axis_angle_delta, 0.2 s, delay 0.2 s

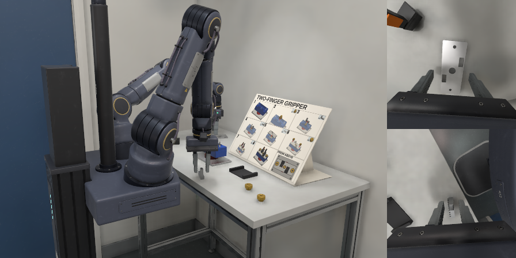R 282 -109 890, 0 0 -100, -92 40 0, 32. L 641 349 889, 0 0 -100, 38 92 0, 78. Base. Camera -314 -1079 1326, 49 84 -24, 87 -50 0

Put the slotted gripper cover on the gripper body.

right position: 0.0 0.0 -0.8; rotation: 0.35 -0.82 0.45 0.2
left position: 0.0 0.0 0.0
base: 0.0 0.0 0.0
